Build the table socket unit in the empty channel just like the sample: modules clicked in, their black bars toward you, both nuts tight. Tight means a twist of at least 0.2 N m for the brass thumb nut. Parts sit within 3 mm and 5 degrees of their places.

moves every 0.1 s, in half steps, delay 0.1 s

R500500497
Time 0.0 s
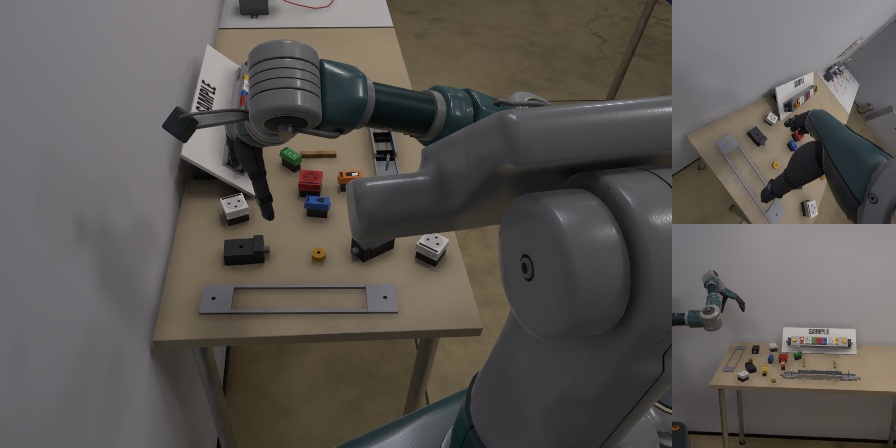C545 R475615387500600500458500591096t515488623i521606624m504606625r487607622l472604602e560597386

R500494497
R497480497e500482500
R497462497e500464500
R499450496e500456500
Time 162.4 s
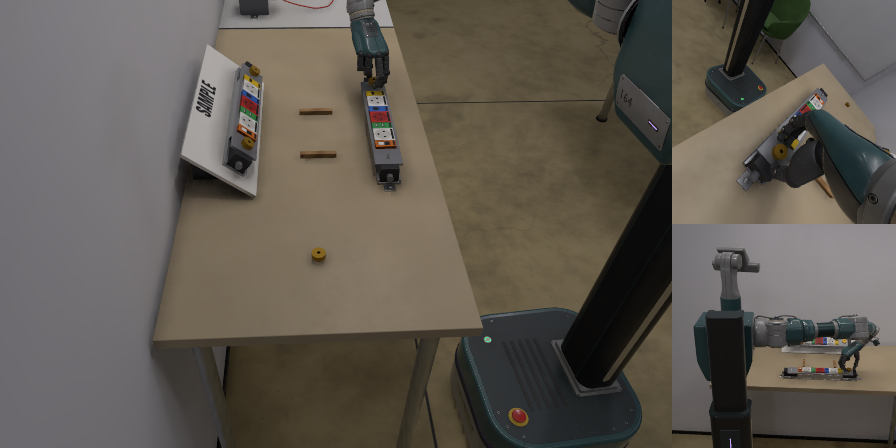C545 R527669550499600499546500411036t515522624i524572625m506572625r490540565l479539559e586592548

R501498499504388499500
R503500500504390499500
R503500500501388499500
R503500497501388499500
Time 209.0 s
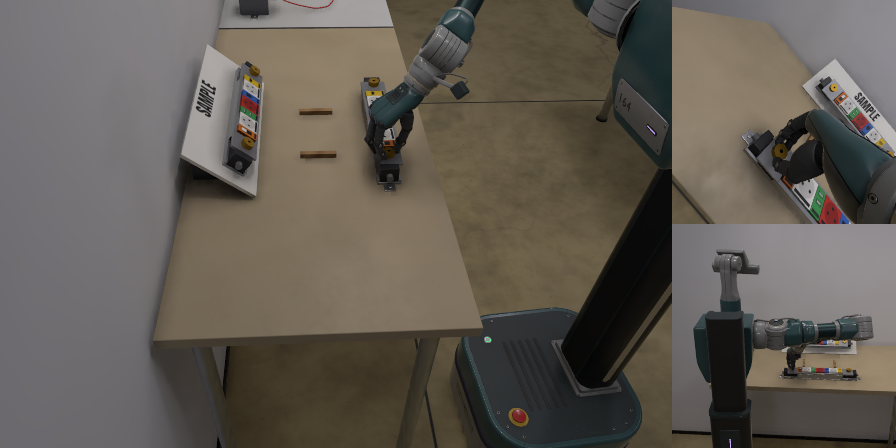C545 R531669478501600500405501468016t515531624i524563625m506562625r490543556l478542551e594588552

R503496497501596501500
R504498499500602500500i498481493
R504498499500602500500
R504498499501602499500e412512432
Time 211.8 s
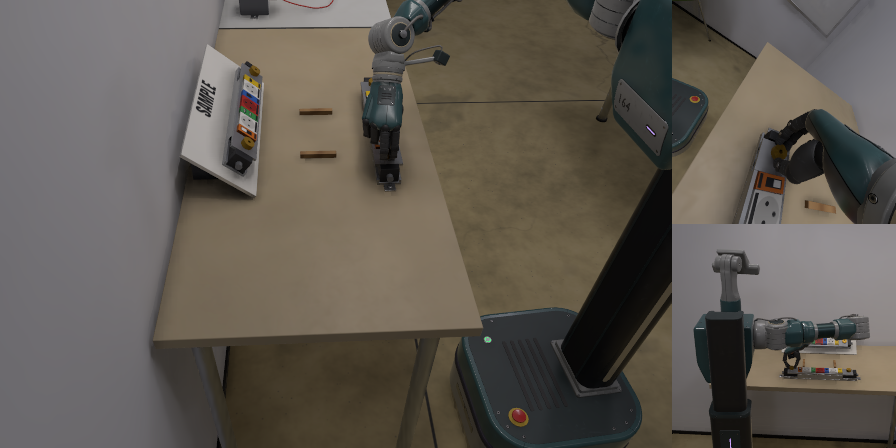C545 R531669477501600500480501402016t513531624i524562625m506561625r490543556l478542551e590590550

R504498496500536503500
R504498496501516501500
R504498496501504501500
Rt507529488
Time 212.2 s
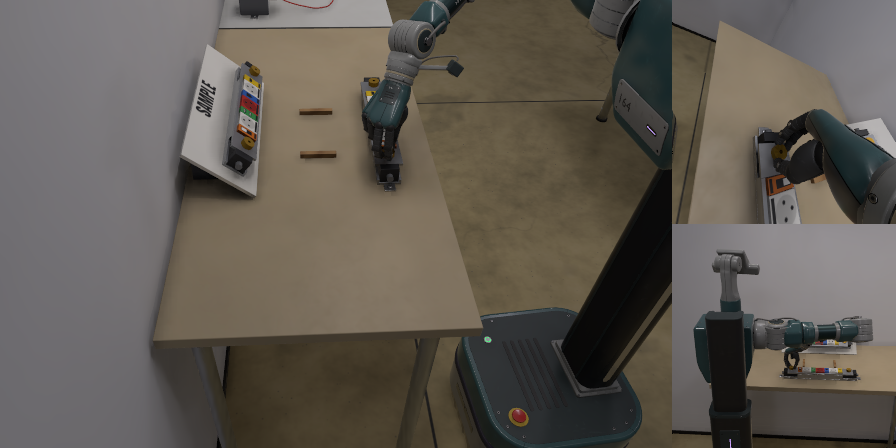C545 R531669477501600500450500413016t513531624i524562625m506561625r490543556l478542551e595590552

hold
hold
hold
Re507508502
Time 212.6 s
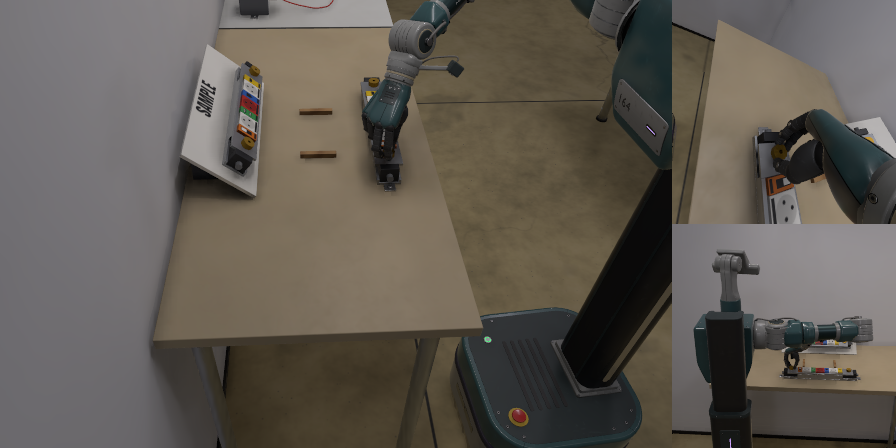C545 R531669477501600500450500413016t514531624i524562625m506561625r490543556l478542551e596590552

hold
hold
hold
hold
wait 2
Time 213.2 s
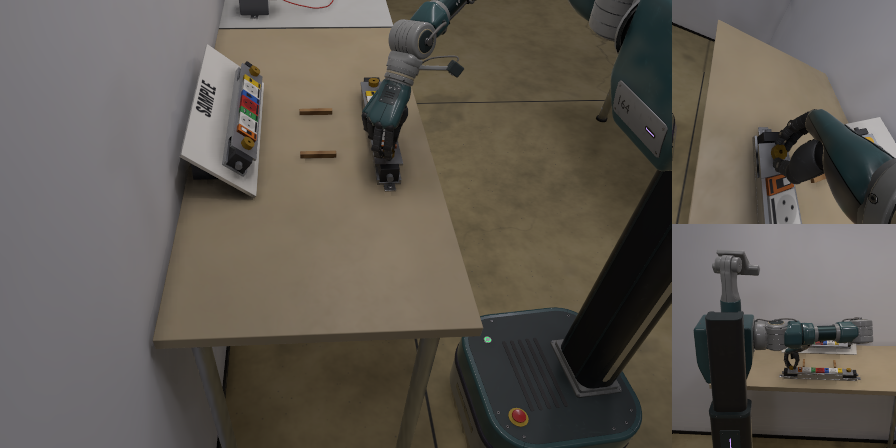C545 R531669477501600500450500413016t514531624i524562625m506561625r490543556l478542551e596591552

Rt507530488i496482492
hold
hold
hold
hold
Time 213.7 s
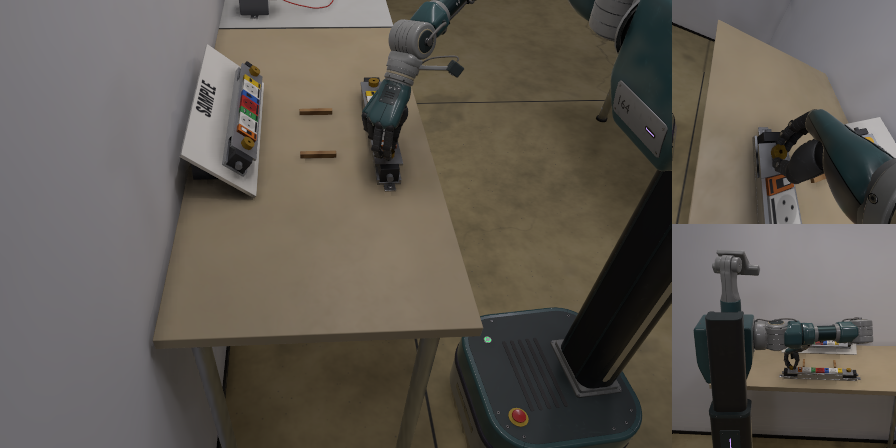C545 R531669477501600500450500413016t515531624i523562625m506560625r490543556l478542551e596591552

hold
hold
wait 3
Re542602501
Re554638495
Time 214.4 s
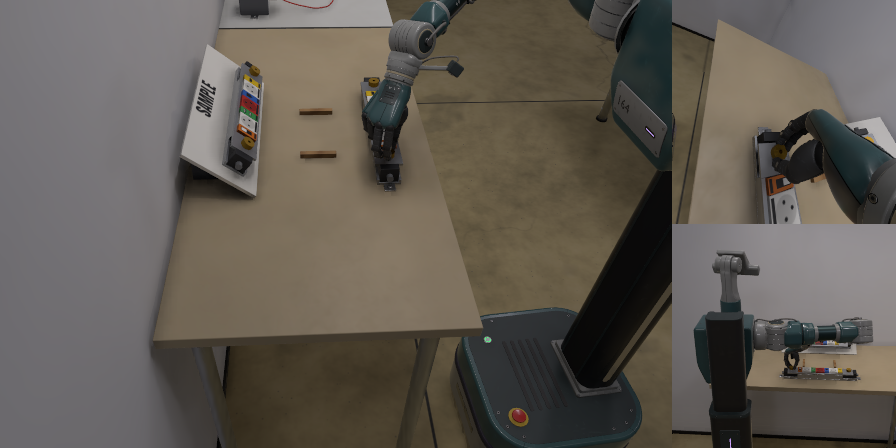C545 R531669477501600500450500413016t515530624i523562625m506560625r490543556l478542551e596591552

Ri498483493m500492496e561648491
Ri499485494m500493497e570654489
Rt505536486i500490497m499491495e580662485
Ri500494498e587666478
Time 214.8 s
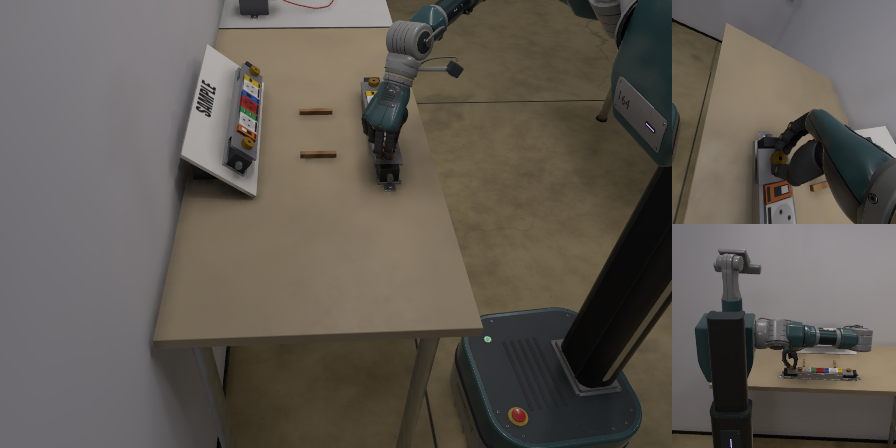C545 R531669474501600501456501410017t513520626i522551621m506554623r490543556l478542551e596600551

Rm500495497e590666469
Rt500520491i499494498m500497500e588652462
Rt501514494i498491497m500498500e577634456
R503498492500496500500t498490505i501503502m501508505r500497510l501497508e490486504 B500500500
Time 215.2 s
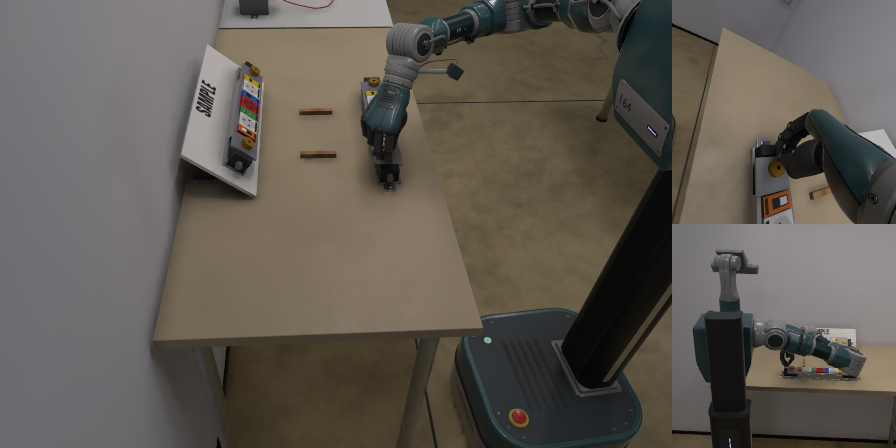C545 R530668473500600498453499412000t517548619i523555623m505549620r490543556l478542551e603623546

Rt498491504i500501500m501503502r500498509e451410533
Rt499494503i500499500m501503502r500499506l500499505
Rt500502500i499498500m500499500r500501500l500501499
Rt500504499i499498500m500498500r500500498
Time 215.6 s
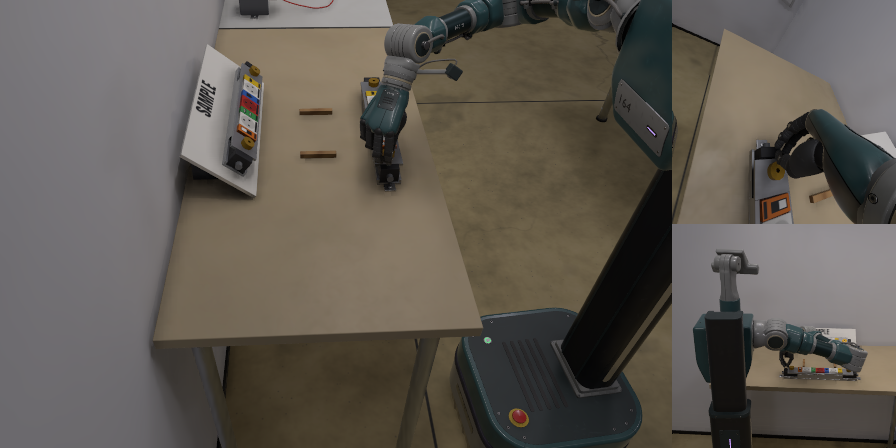C545 R530668471500600499456499410000t516542622i523556624m506555624r490540564l478539558e600619547

R503496497t499489502i501506501m500507502r500500502l500500501
R501496496t499483502i501512501m500513502r500500502
R500492497t499480502i501515501m500517501r500500502
R500492500t499481501r500500501l501500501
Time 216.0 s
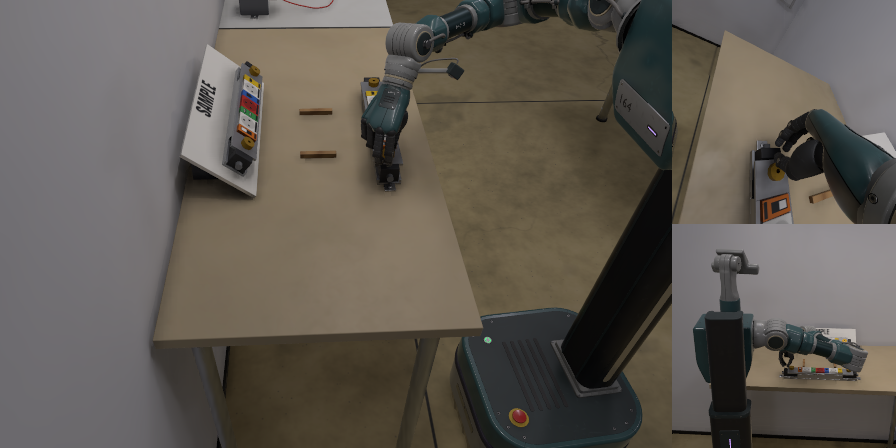C545 R530667470500600498456499410012t516536623i524564625m506563625r490541565l478539559e600619547

R501490501t499481502
R503490503t499482501
R503490500t500494500
Rt500503500
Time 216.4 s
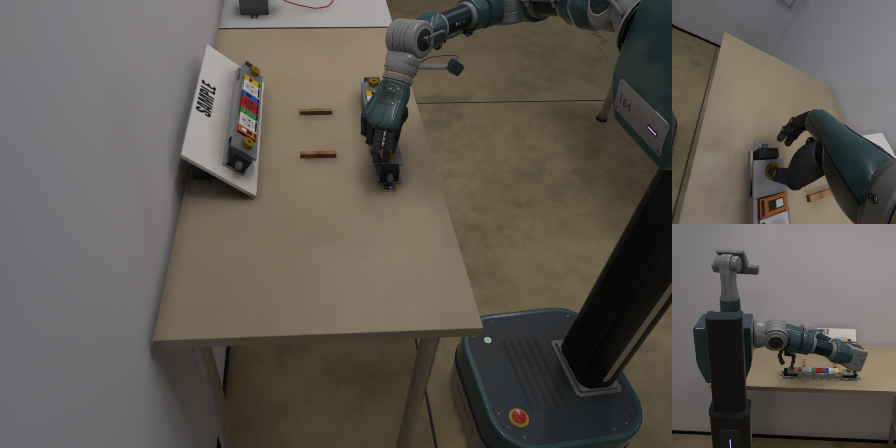C545 R530665471500600499456499410041t515516624i524571626m506572625r490541566l479539559e600618547

Rt500506500
R501498499
hold
hold
R504498501
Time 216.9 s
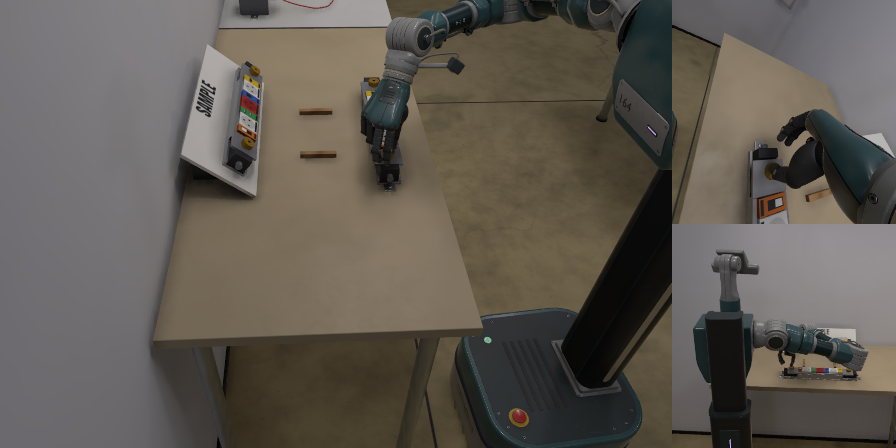C545 R530665471500600499456499410036t515521624i524571626m506572625r490541566l479539559e600618548

R508498523501500501500
R512498541
R509504533501502501500
R504510510
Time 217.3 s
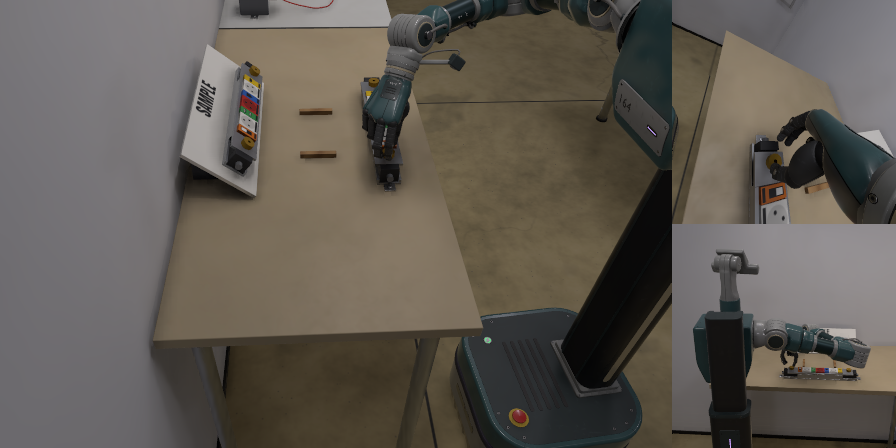C545 R531665476500600499456499410035t515521624i524571626m506572625r490541566l479539559e603612550

R501516499
R501518499
R501512499
hold
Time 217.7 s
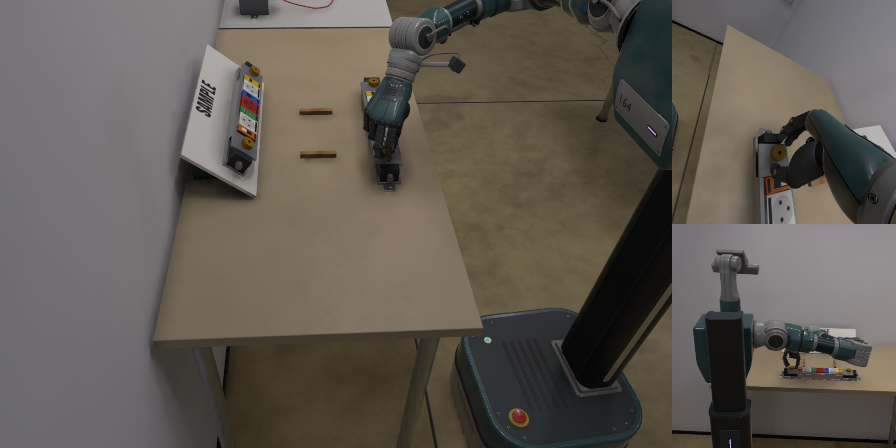C545 R531668477499600499455499410035t515521624i524571626m506572625r490541566l479539559e604612551

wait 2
R501500499
R501502499
R501504499501502499500
R501502499500504500500
